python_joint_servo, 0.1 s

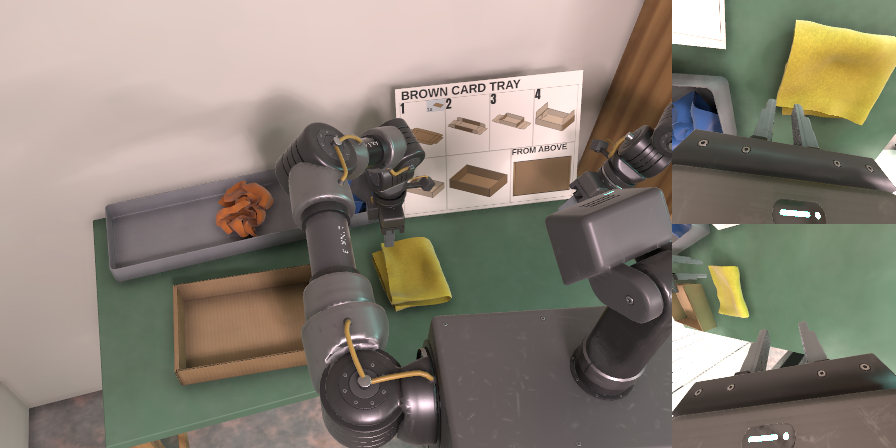R joints 87 42 -93 96 -61 16 -50, 542 -189 161, -2 51 -86, 28 -82 -49, 41. L joints 95 10 -127 72 -57 18 -111, 594 159 64, -5 -2 -100, -100 -6 5, 23. Torso joints 813. Base. Camera -242 295 1203, 61 -2 -79, -6 -100 -2
right.servo_j([1.516, 0.737, -1.617, 1.679, -1.070, 0.277, -0.870])
right.gripper.move(0.041)
left.servo_j([1.658, 0.177, -2.219, 1.262, -0.987, 0.314, -1.941])
left.gripper.move(0.023)
torso.move(0.813)
base.move(0.000, 0.000, 0.000)

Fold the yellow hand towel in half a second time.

right.servo_j([1.516, 0.737, -1.617, 1.680, -1.070, 0.277, -0.869])
left.servo_j([1.659, 0.163, -2.233, 1.244, -0.988, 0.324, -1.972])
left.gripper.move(0.033)
